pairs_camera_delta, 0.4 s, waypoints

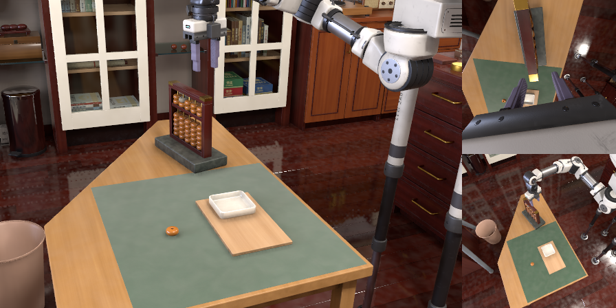R -68 -238 1409, -1 92 40, 74 -26 62, 51. Base. Camera 631, 3 -92 -40

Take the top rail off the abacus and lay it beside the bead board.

position x=-38 y=-5 z=+30 rotation rx=+0.2 ry=+6.1 rz=+3.1 | base forward=+0 left=+0 turn_left=+0.0
